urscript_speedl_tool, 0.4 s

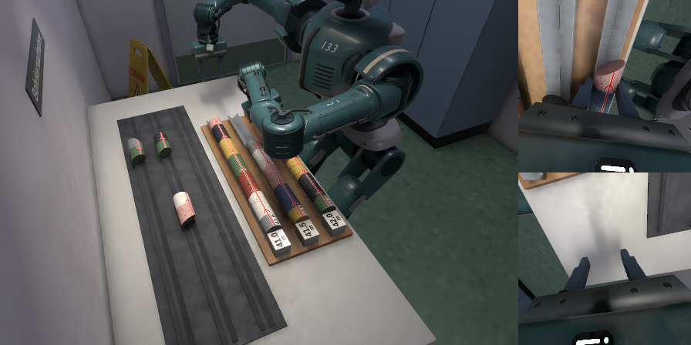R -173 625 1140, -1 100 -1, -92 -1 -40, 56. L 28 680 899, 24 97 11, 89 -26 38, 41. Base. Camera 732, -1 70 72, 100 1 0

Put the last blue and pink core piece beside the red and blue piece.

speedl(in_tool([0.000, 0.000, 0.000, 0.00, 0.00, 0.00]), a=5) # right
rq_move(125) # right
speedl(in_tool([-0.001, -0.003, 0.006, 0.00, 0.00, 0.00]), a=5) # left
rq_move(125) # left
set_base([0.000, 0.000, 0.000])
